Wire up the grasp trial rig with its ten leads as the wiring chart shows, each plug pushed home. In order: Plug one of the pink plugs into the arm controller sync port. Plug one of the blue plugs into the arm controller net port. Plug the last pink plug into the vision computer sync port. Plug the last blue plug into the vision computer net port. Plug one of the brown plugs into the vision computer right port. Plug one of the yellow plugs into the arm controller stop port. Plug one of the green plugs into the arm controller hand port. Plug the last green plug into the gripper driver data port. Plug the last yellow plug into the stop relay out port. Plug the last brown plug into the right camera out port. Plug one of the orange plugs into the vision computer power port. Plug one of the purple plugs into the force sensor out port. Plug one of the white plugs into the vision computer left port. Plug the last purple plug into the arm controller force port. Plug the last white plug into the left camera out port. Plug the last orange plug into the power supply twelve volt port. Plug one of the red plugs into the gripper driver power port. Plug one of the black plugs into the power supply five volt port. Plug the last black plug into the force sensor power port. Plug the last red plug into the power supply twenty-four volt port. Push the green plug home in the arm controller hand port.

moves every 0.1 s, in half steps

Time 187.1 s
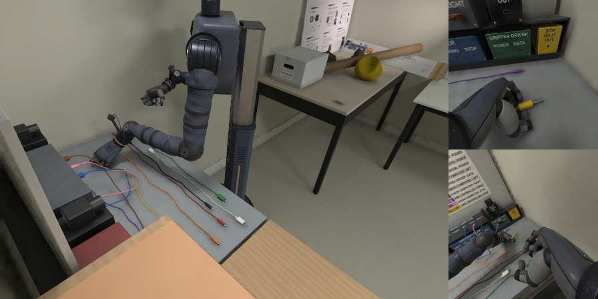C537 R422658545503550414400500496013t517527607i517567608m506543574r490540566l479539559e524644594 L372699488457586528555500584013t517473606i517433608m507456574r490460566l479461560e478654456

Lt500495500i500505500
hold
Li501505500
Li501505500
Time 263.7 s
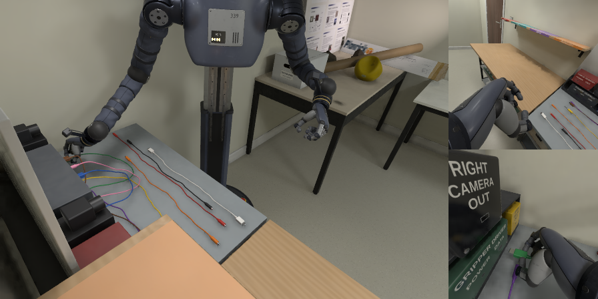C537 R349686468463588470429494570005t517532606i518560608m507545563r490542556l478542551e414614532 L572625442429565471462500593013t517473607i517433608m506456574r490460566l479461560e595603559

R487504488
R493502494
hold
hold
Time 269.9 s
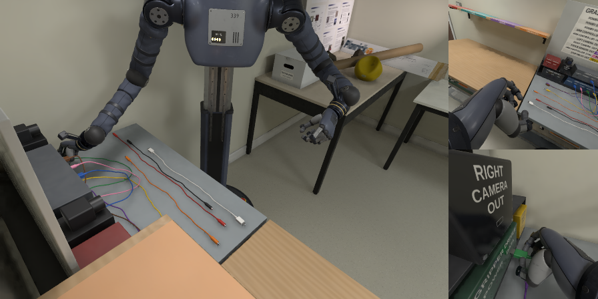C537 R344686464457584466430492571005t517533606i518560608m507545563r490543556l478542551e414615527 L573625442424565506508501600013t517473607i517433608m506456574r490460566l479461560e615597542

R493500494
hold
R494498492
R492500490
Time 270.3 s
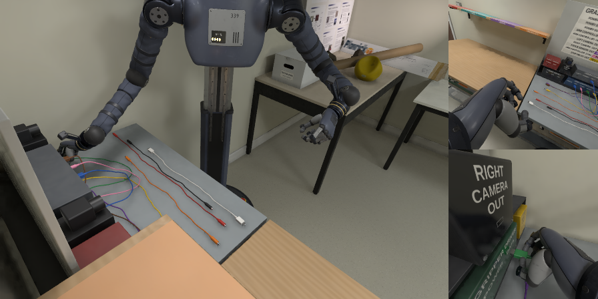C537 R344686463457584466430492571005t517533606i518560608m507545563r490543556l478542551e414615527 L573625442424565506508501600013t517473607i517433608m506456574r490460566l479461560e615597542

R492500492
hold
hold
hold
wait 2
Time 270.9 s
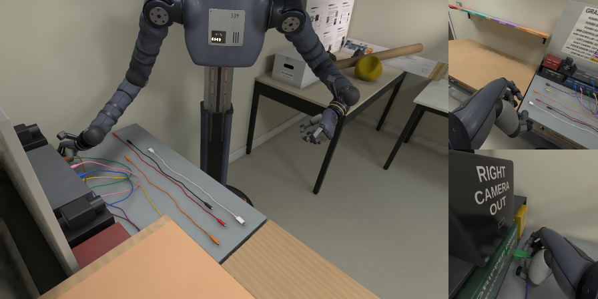C537 R344686463457584466430493571005t517533606i518560608m507545563r490543556l478542551e414615527 L573625442424565506508501600013t517473607i517433608m506456574r490460566l479461560e615597542

R494500492
R492500490
hold
R491500489
R491500487
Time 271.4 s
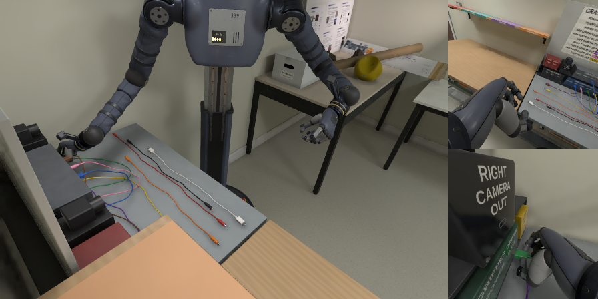C537 R343686463457584467430492571005t516533606i518560608m507545563r490543556l478542551e414615526 L573625442424565506508501600013t517473607i517433608m506456574r490460566l479461560e615597542

hold
hold
Rt505516492i504482488
hold
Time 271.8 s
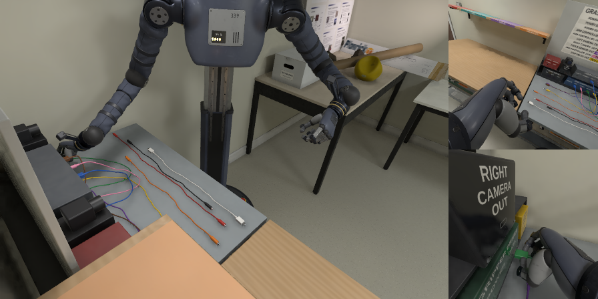C537 R343686463457584467430492571004t516533606i518560608m507545563r490543556l478542551e414615526 L573625442424565506508501600013t517473607i517433608m506456574r490460566l479461560e615597542

hold
hold
R491500487
hold
R489498487
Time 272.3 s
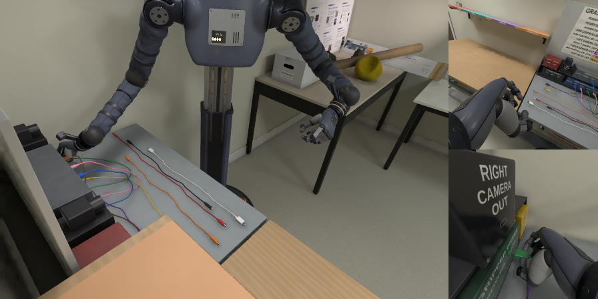C537 R343686463457584467430492571004t516533606i518560608m507545563r490543556l478542551e414615526 L573625442424565506508501600013t517473607i517433608m506456574r490460566l479461560e615597542

R490498485
R488498484
hold
hold
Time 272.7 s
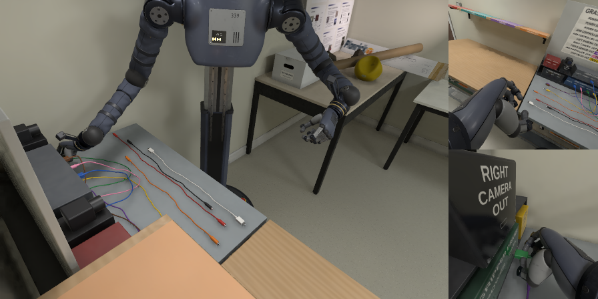C537 R343686463457584467430492571004t516533606i518560608m507545563r490543556l478542551e414615526 L573625442424565506508501600013t517473607i517433608m506456574r490460566l479461560e615597542

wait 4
R488498484
R486498482
Rt506516493
R486500484
hold
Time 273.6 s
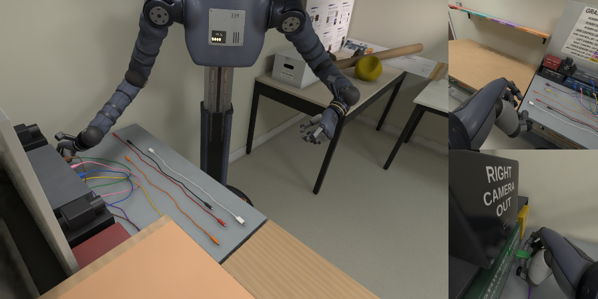C537 R343686462457584467430493571005t516533606i518560608m507545563r490543556l478542551e413615525 L573625442424565506508501600013t517473607i517433608m506456574r490460566l479461560e615597542

R487498486
R489498487
hold
hold
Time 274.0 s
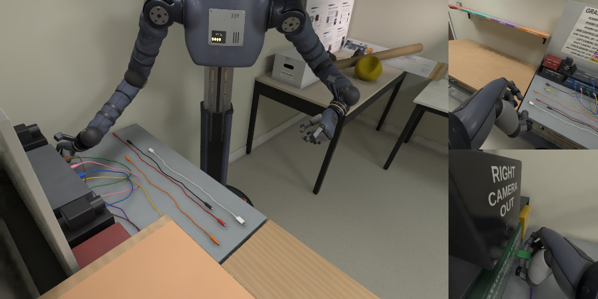C537 R342686461457584467430492571005t517532607i518560608m507545563r490543556l478542551e413615524 L573625442424565506508501600013t517473607i517433608m506456574r490460566l479461560e615597543

hold
hold
R491498489
hold
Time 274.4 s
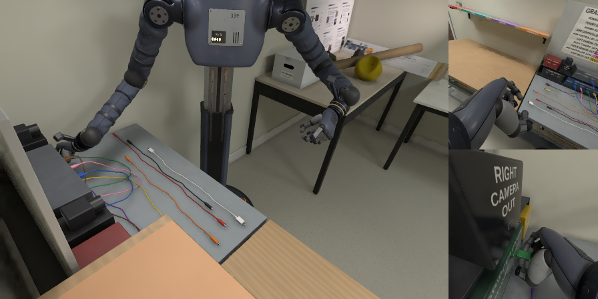C537 R342686461457584467430492571005t518532607i518559607m507545563r490543556l478542551e413615524 L573625442424565506508501600013t517473607i517433608m506456574r490460566l479461560e615597543

R491498489t503517491i503484490
hold
R492500490
hold
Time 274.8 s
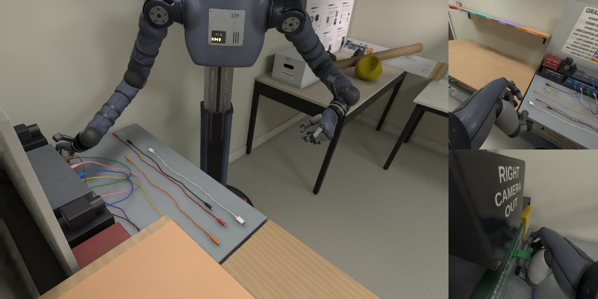C537 R341686461457584467430492571004t518532606i519559607m507545563r490543556l478542551e413616523 L573625442424565506508501600013t517473607i517433608m506456574r490460566l479461560e615597542

R491498489
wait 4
R495498495
R499498498
R500498500
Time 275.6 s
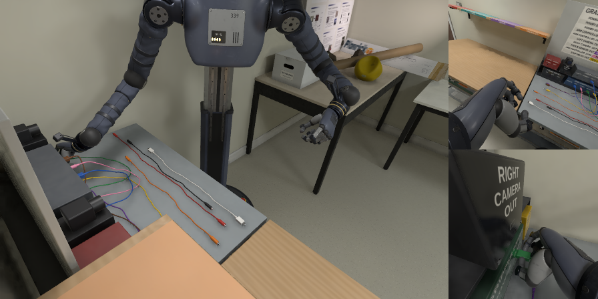C537 R342686461457584466430492571004t519532607i519559607m507545563r490543556l478542551e413616524 L572625442424565506508501600013t517473607i517433608m506456574r490460566l479461560e615597542

R503498503
R505500504
R505500504
R505500504
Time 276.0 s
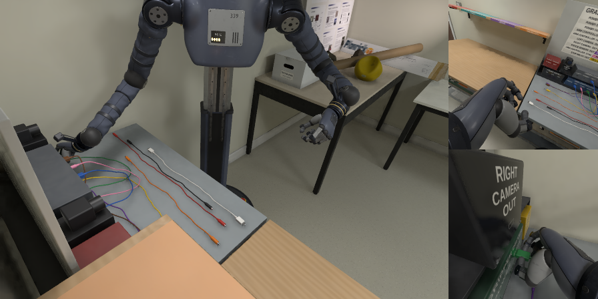C537 R342686461457584466430492571004t520533607i519559607m507545563r490543556l478542551e413616524 L572625442424565506508500600013t517473607i517433608m506456574r490460566l479461560e615597543

hold
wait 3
R503498503t501509496i501492496
R502498501t499500500i500499500
Rt500498500i500501500
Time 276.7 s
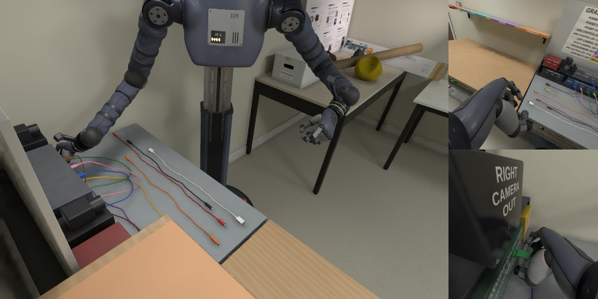C537 R342686461457584466430492571005t520532607i520560608m507545563r490543556l478542551e413616524 L572625442424565506508500600013t517473607i517433608m506456574r490460566l479461560e615597542

Rt500497500i500503500
Rt500496499i500503499
Rt499494501i499506499m500499503r500499502l500499501
Rt498497500m500499507r500500504l501498505
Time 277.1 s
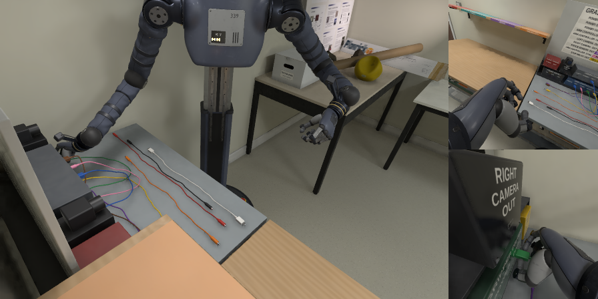C537 R342686461457584466430492571013t520526607i519565607m507544564r490542557l478541551e413616525 L572625442424565506508500600013t517473607i517433608m506456574r490460566l479461560e615597542

Ri498504500m500498507r500499505l501499504
R501498502m500499507r500499503l501498504
R505488505t499501499m500500505r500497504l500499504
R512476509r500498504l500499504
